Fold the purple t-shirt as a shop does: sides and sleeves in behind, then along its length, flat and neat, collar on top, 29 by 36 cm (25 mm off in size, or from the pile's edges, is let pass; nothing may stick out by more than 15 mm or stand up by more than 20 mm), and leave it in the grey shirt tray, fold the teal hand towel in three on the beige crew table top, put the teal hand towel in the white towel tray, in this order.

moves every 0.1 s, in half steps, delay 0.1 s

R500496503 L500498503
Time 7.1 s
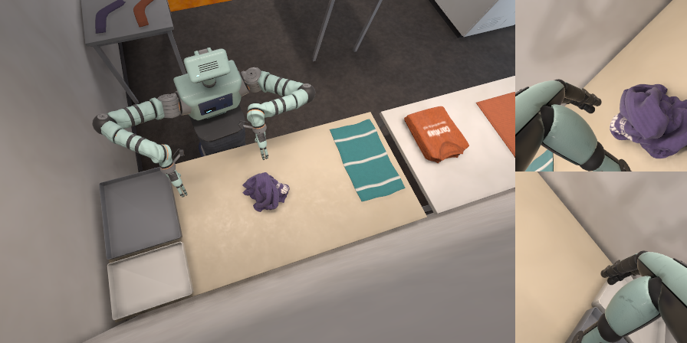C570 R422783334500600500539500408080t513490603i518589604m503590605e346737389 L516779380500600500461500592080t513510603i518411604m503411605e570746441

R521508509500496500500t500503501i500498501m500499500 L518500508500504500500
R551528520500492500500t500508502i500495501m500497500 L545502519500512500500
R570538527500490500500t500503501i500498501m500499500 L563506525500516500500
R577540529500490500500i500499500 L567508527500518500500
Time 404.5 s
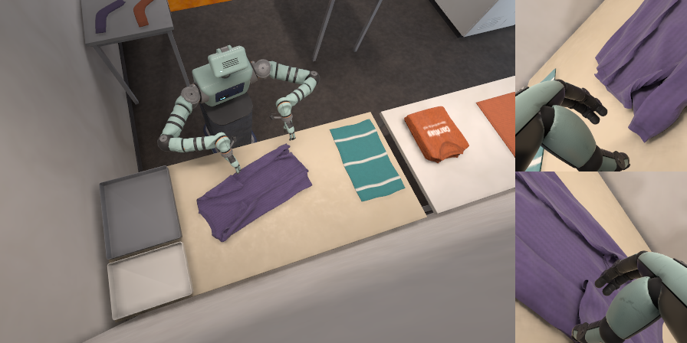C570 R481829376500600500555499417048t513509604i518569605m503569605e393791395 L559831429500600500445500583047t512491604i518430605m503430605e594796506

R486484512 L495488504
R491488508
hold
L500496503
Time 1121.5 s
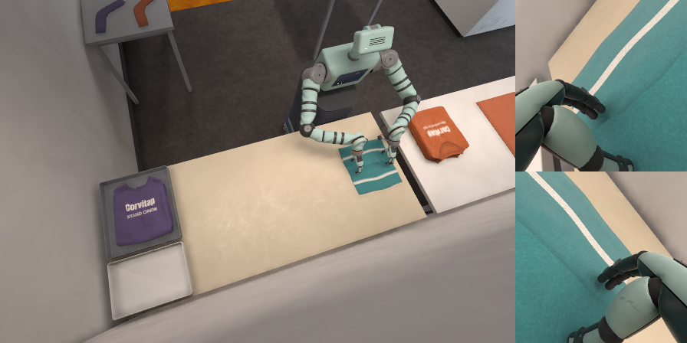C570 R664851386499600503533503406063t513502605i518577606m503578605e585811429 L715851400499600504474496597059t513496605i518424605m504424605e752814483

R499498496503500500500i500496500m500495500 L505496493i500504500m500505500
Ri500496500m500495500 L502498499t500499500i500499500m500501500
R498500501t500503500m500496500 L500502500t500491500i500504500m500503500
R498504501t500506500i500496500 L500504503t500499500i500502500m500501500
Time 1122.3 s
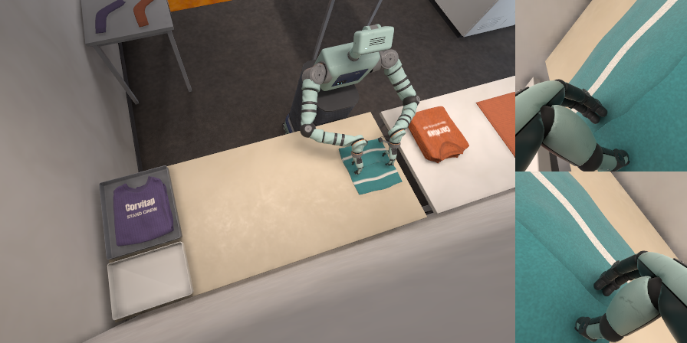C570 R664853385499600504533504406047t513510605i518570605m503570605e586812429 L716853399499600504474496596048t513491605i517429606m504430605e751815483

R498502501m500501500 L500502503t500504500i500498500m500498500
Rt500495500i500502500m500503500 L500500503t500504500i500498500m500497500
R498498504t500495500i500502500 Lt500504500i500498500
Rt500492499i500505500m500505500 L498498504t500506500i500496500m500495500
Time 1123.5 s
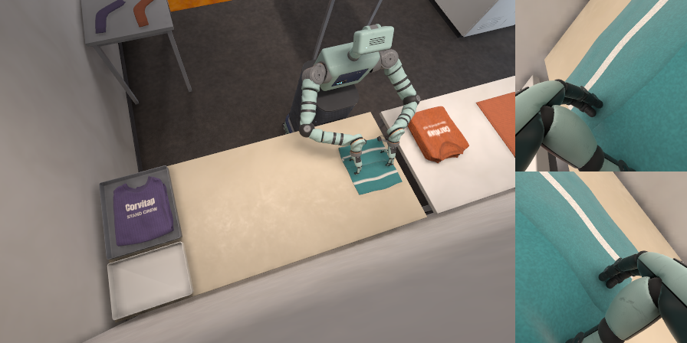C570 R663854388499600504533504406077t513493604i518582605m503584605e584813429 L715854402499600504474496596080t513507604i518414604m503415605e753815484

R497500508t500495499i500502500m500506500 L497498508t500505499i500500501m500494500
R498500507i500503500m500506500 L498498507m500495500
R498498507t500496498i500504499m500506499 L498498507t500502499i500499500m500495500
R498498507i500504499 L497498505497500500500t501500500
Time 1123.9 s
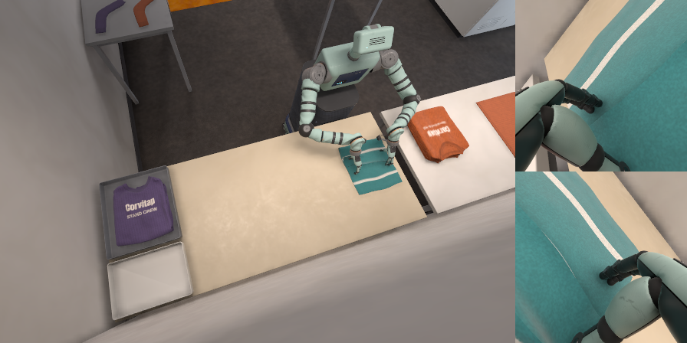C570 R663854389498600503533503406080t513489603i518587605m503590605e584813430 L715854403499600504474496596080t513512603i518413605m503410605e753815485

R498498507t499497498m500504499 L498498504t500499500i500497499m500495500
R498498504499500498500i500503499m500504500 L498498504500500500500m500497500
Rt499501501 Li500499499
Rt500503502m501501501 L500498503m501500500
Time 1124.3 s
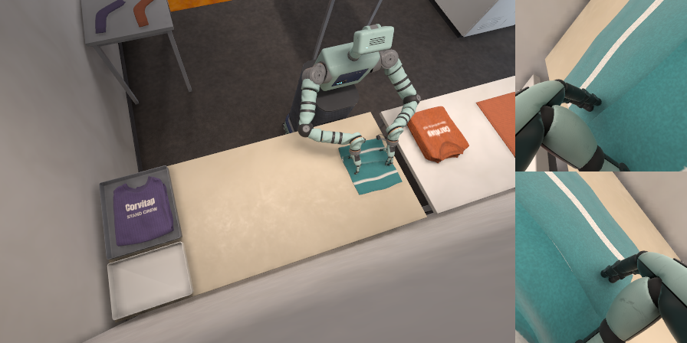C570 R663854390499600503533503406080t513487602i518590604m503594605e583814430 L714854404499600503474497597080t513510603i518411604m503406605e753816485

R500496503m501499500
R500494503m500498500 L500496503i500499500m500502500
R498492501t500502500m500497500 L498492501
R498488501m500497500 L498488501m500503501
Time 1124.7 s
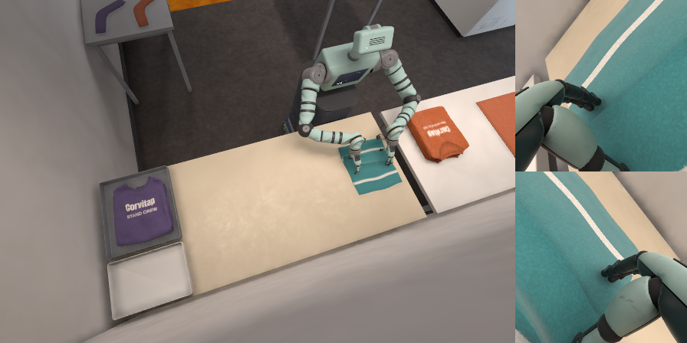C570 R663854390499600503533503406080t513490603i518590604m504592605e583813430 L714854404499600503474497597080t513510603i518410604m503408605e753816485

R500484503t500499500 L500484503
R500480503 L500480503m500502500
R498476501t500499500 L500476503
R498474501 L498472501
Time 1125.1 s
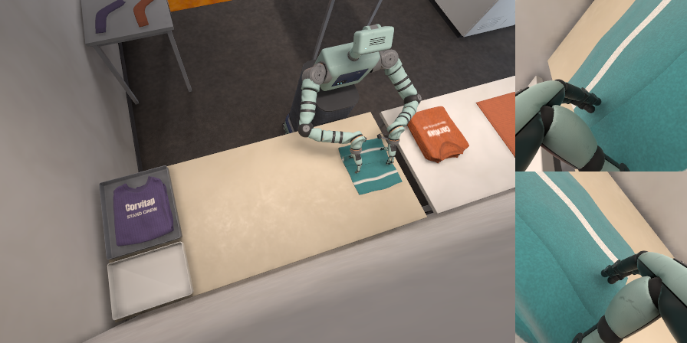C570 R663850390499600503533503406080t513489603i518590604m504590605e583812429 L714850404499600503474497597080t513511603i518410604m504410605e754814485

R500474503 L498472501
R500482503 L498482501
hold
L500496503
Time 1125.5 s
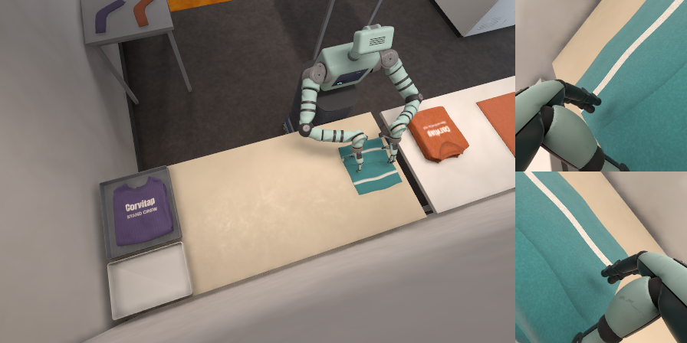C570 R663847390499600503533503406080t513489603i518590604m504590605e583810428 L714847404499600503474497597080t513511603i518410604m504411605e754812484

hold
R500496503
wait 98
R496496511t500502501i500497501m500497501 L500496497t500497501i500503501m500503500
R495496522t500504501m500496500 L502496493t500494501i500506501
R497498524497500500500t500507502i500498501m500498501 L499498493t500494502i500504501m500501500
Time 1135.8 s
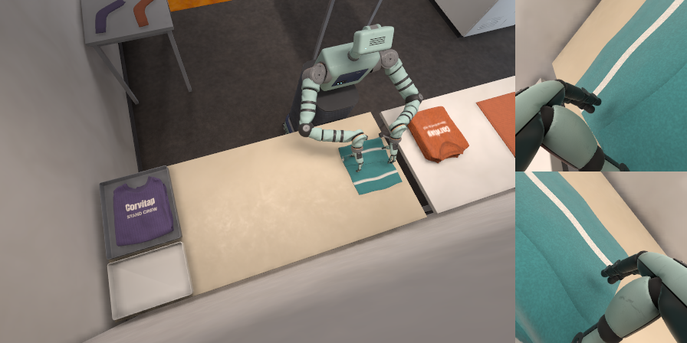C570 R662847391499600503533503406080t513490603i518588605m504589605e582810429 L715847403499600503474497597080t513510603i518412605m504412605e754812484

R495498522t500515503i500494502m500497501 L500498494t500488502i500506501m500503500
R495498522499500498500t500503500i500495500m500495500 L502498493t500496500i500503500
R497498521499500498500t500505501i500494502m500496500 L500500494t500496500i500505500m500506500
R497500518497500500500t500495498i500503499m499500499 L500500497t500498499i500504499m500506500
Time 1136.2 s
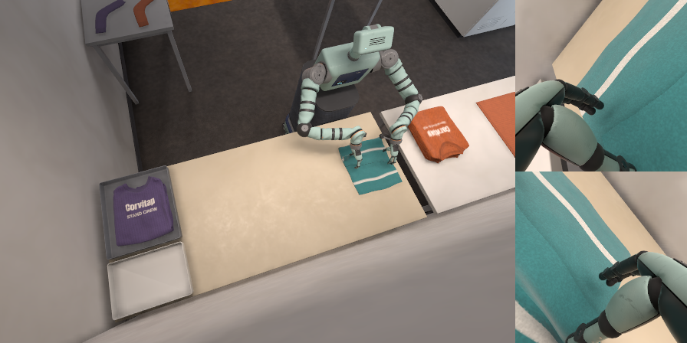C570 R662847396500600501533501406070t513499606i518581607m504583605e580812429 L715847401499600503474497597070t513500605i518420605m504416605e753812483

R496500517497500500500t500500499i500502499m499496500 L502500496t500496500i500504500m500506500
R496498514497500500500e496498498 L502500496t500496500i500505500m500506500
R499498511t500503499i500496499m500495500 L500500500t500495500i500506500m500505500
R499500508499500498500t500504500m500495500 L500500500t500495500i500505500m500505500
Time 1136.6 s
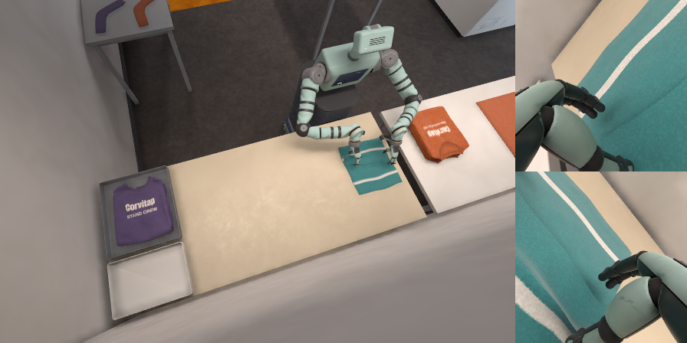C570 R661847399500600499533499406069t513499605i518582606m503580605e579812429 L715848400499600503474497597060t513497605i518425605m504423605e753813482

R498500507i500497500m500496500 L500502500i500503500m500505500
R498504504497500500500i500498500m500499500 L498504501t500492500i500506500
R500506503t500510500i500494501m500498500 L500506503t500499500i500501500
R500510503500500500500t500501500i500499500m500499500 L500510503
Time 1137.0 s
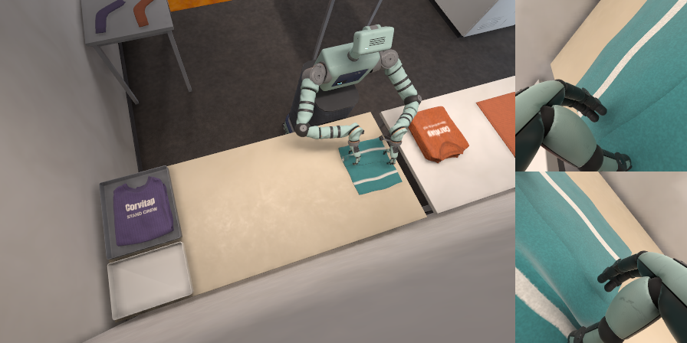C570 R661849400501600497533497406061t513503605i518578606m503577605e579813430 L715849400499600503474497597048t513490605i518431605m504428605e752813482

R500512503t500503500i500498500m500498500 L500512503
R500512503t500496500m500499500 L498512501
R498512501 L498512501500500500500
R498510501 L498508501
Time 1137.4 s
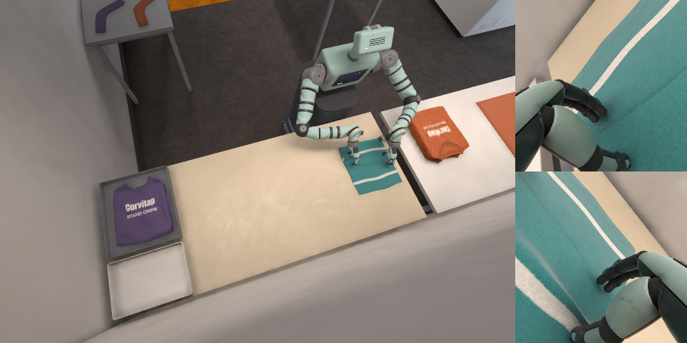C570 R661852400501600498533497406057t513505605i518575606m503575605e578815431 L715853400499600503474497597050t513492604i518430605m504428605e752815483

R500506503t500497500i500502500m500502500 L500504503t500503500i500497500m500498500
Rt500497500
Rt500495500i500503500m500504500 L498500504t500504500
R498498504t500495500i500503500 L500500506t500506500i500497500m500497500
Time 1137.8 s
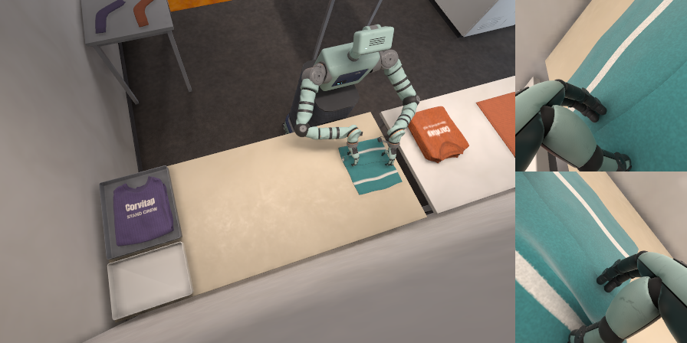C570 R661853400501600498533497406061t513502605i518577606m503577605e578815431 L715854400499600503474496596053t513493605i518427605m504427605e752815483

Rt500494499i500503500m500505500 L498498507i500498500
R498498507t500494499i500503500m501505500 L498498507t500509499i500495500m500494500
R498498507t500492499i500504500m501506500 L498500510i500496500m500496501
R498498507 L498498510t500510499i500493499m500492500
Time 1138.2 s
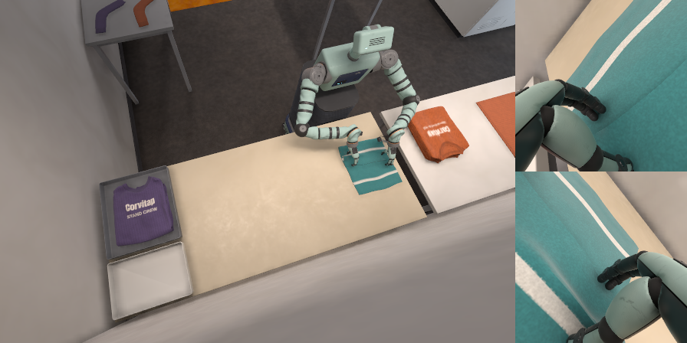C570 R661853401501600498533497406070t513498604i518580606m504581605e578816431 L715854401499600503474496596062t513498604i518424605m504424605e752816484

R498498507t500493499i500503500m500505500 L498498510t500507500i500495500
R498498507m500504499 L498498510499500498500t500509499i500494500m499492500
R498498507t500495498i500503499m500505499 L497498508t500505499i500498500
R498498507t500497499 L498498507t500506499i500497500m499492500
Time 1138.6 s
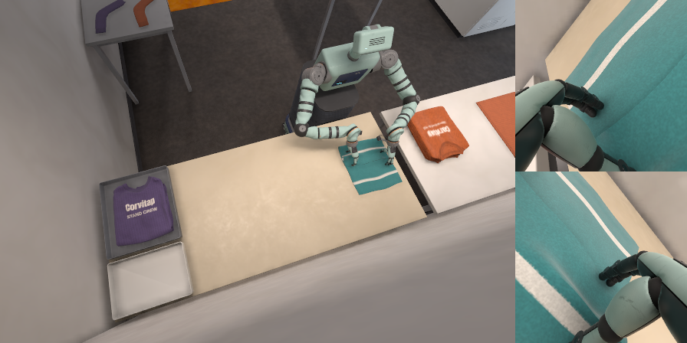C570 R660853402501600497533497406080t513491604i518584606m504587605e578816432 L715854403500600503474497597077t513507604i518417605m503417605e753816485

R498498507t500496498i500503499m500501500 L499498508t500506498m500492499
R498498507t500498499 L499498508498500501500t500506498i500497500m500492499
R498498507 L498498507m500494499
Rt500498499i500502499m500501500 Lt501504498i500497499m500494499
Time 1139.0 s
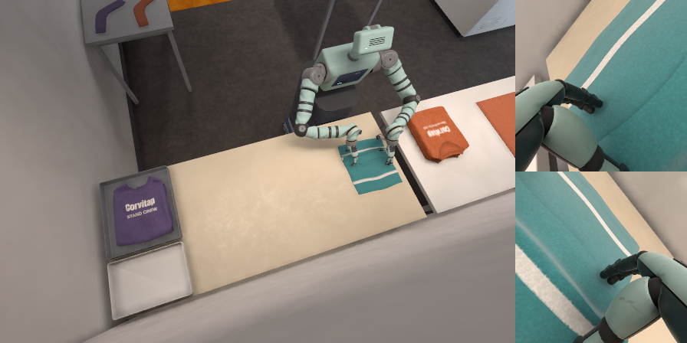C570 R660854403501600497533497406080t513488602i518588605m504589605e577816432 L714854404499600502474498597080t513513602i518413605m503409605e753817486

L498498504t501502498
Rt501500500i500501500m500501501 Lt500500499m501498500
Rt501501500 Lt501498501m501500501
R500494503t501503501 L500494503t500496502m501502501
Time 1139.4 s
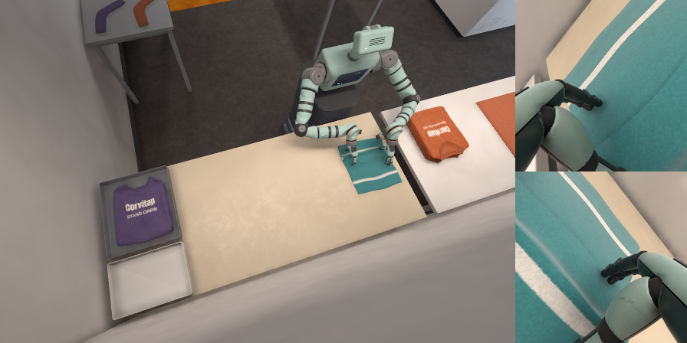C570 R660854403501600498533497406080t513488602i518590604m504590605e577816432 L714854404499600502474498597080t513514601i518413605m503405604e754817486

R498492501t501504501 L500492503t499497502
R498488501t500504502 L498488501t500498501m500503500
R500484503t500501501 L498484501t500499501m500504500
R500480503t499499500 L498480501t500499500
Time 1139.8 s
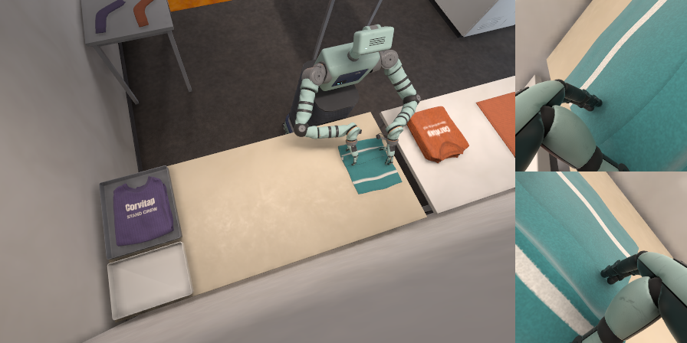C570 R660852403501600497533497406080t513491603i518589604m504590606e577815431 L714853404499600502474498597080t513511603i518413605m504408605e754816486

R498478501t499498500 L498476501
R498474501 L500472503
R500472503t500499500 L500472503
R500480503 L498482501
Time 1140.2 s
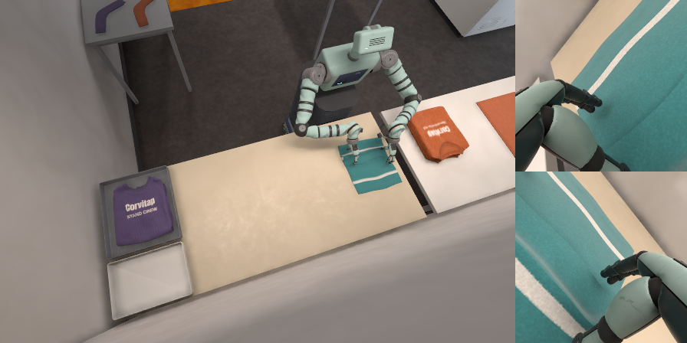C570 R660847403501600497533497406080t513489603i518589604m504590606e577813430 L714848404499600502474498597080t513510603i518412605m504410605e754814485

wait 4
L500496503
hold
hold
hold
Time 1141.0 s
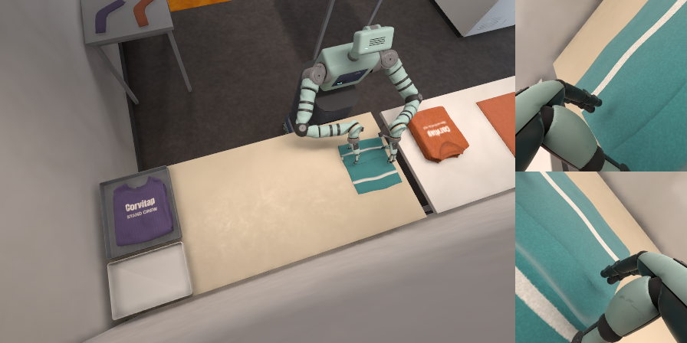C570 R660846403501600497533497406080t513489603i518589604m504590606e578813430 L714847404499600502474498597080t513510603i518412605m504410605e754813485

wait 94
R504498502t500502501i500498501m500497500 L495498512499500498500t499498501i500501500m500503500
R510498499t500506502i500496501 L490498525t499495502i500503501
R513498500t500502501i500498501 L489498528497500500500i500504500m500506500
R511498501t500505501i500495501m500497500 L491498526497500500500t500489502m500502501
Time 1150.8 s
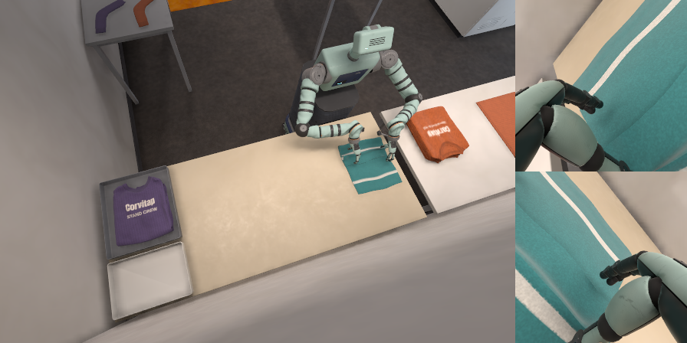C570 R662847403501600498533498406080t513493604i518586605m504587606e579813430 L712847409500600500474500597077t512506605i518418606m504415605e756814486

R510498502t500516503i499488502m500493500 L491498523497500500500t500497500i500498499m500502500
R508500501t500504500i500496500m500496500 L491500521t500497500i500501499m500505500
R507500499t500501499m500496500 L494500518499500498500t500499499i500503499m500504500
R506500500t500501500i500501500m500499500 L495500515t500497500i500505499m500505500
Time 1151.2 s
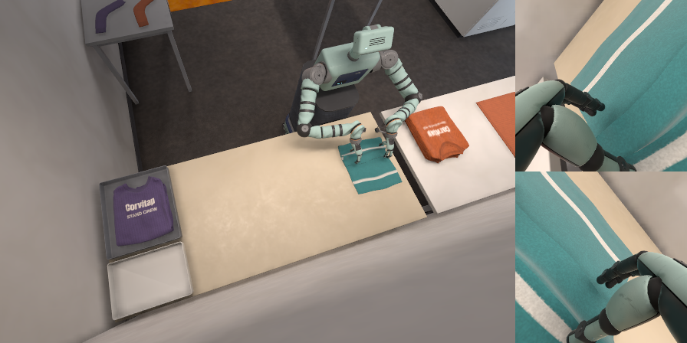C570 R664847402501600498533497406068t513500606i518579606m504582606e582813430 L711847412500600499474501597069t513501605i518421607m504418605e757816489

R504502502t500496499i500501499m500499500 L495500512497500500500t500497500i500503498m500505500
R503502503t500501500i500499500 L497500508t500496500i500499499m499505500
R500504503t500515500i500491501m500494500 L498502504i500501499m499505500
R498508501t500499500i500499500m500498500 L498506501t500493500i500504500m500503500
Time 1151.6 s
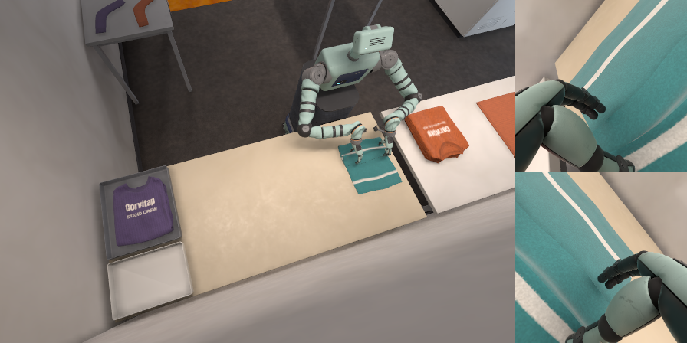C570 R665848402501600498533497406063t513503606i518578606m504580606e582814430 L710848414500600498474502596060t513497605i518424606m503424605e757817490

R498510501t500502500i500498500m500498500 L498510501t501481499i500513499m500506499
R500512503t500513499i500491500m500495500 L498512501t500498500i500502500m500501500e498500501
R500512503t500498500i500501500m500499500 L500512503t500505500i500496500m500499500
R500512503t500508500i500494500m500496500 L500512503
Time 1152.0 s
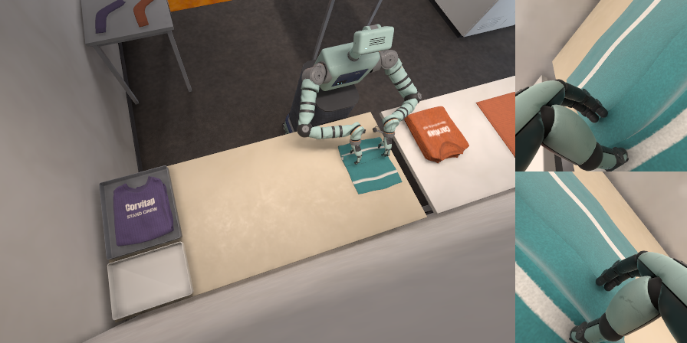C570 R665852402501600497533497406049t513511606i518571607m504576606e582815431 L710852414500600498474502597050t513490605i518429605m503427605e757817490

R498510501t500489499i500508499m499503500 L498510501
R498504501t500490499i500508499m499504500 L498506501t500504500i500497500m500498500
Rt500487498i500508499 Lt500504499m500498500
R498500504t500488498i500506499m500505500 L498500504t500505499i500497500m500497500
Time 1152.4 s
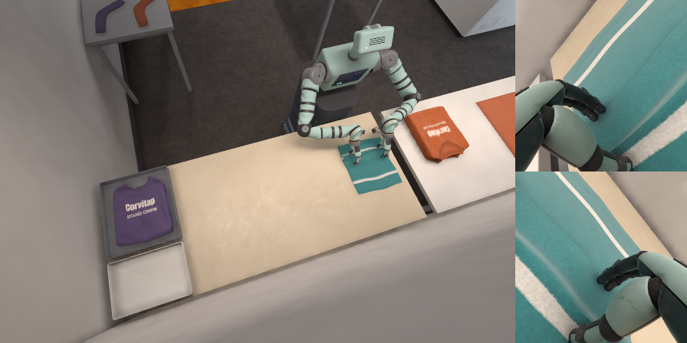C570 R665853403501600498533497406066t513500605i518580606m503579606e582816431 L710853414500600498474502596058t513496605i518424605m503425605e757818491

Rt500490498m500505500 Lt500507499i500497500m500495500
R498498504t500491498i500503500m501506499 L498498507t500506500i500498500m500496500
R498498507t500493498 L498498510t500509500i500495500m500494500
R498498507t500494499i500502500m500505499 L498498510t500507500i500498500
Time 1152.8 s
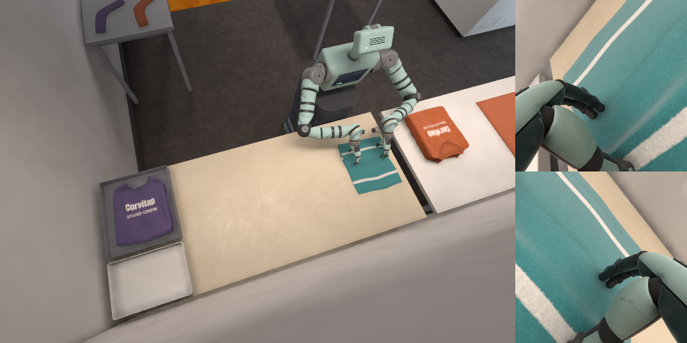C570 R664854403501600498533497406080t513491603i518583605m504585605e582817431 L710854415500600498474502596069t512502605i518420606m503420605e757818491

R497498505i500502500 L498498507t500509499i500496500m500493500
R498498507i500502500m500502500 L497498508t501508499i500496500m500493500
R498498507i500502500 L498498510t501508498i500495500m500493500
R498498507t500498499i500503499 L498498510t501507498i500496500m501493500
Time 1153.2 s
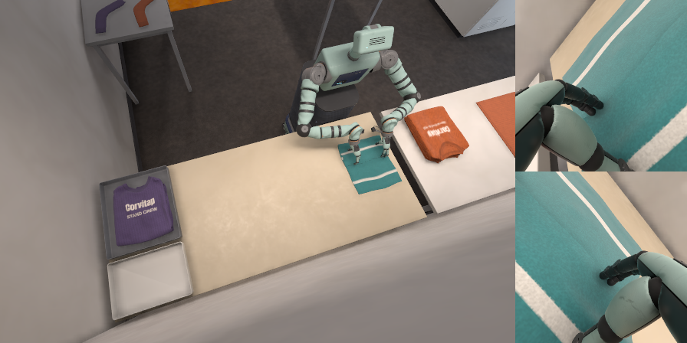C570 R664854404501600497533497406080t512489603i518586605m504587605e581817432 L710854416500600498474502597080t513509604i518415605m503413605e757819492

R497498505m500501500 L498498507t500506498i500496499m501494500
R497498505i500502499 L498498507t500505498i500497499m500495500
Ri500505498m500502500 Lt500504498i500497499m500496499
Rm500502501 Lm500498499
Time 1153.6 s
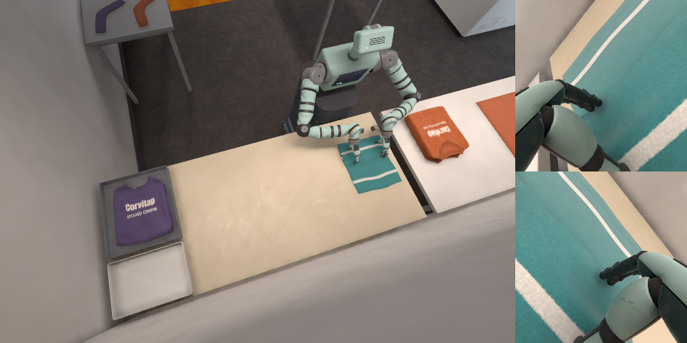C570 R664854405501600497533497406080t513488602i518586605m504588605e581817432 L709854417500600498474502597080t513514602i518411604m504407605e757819492

Ri500506498m500502501 Lt500501499
Rt501500500 Lt501500500m500503501
R500494503t501501500i500503499 L498496501t502499500m500504501
R500492503t501502500i500499500 L498492501t502498501
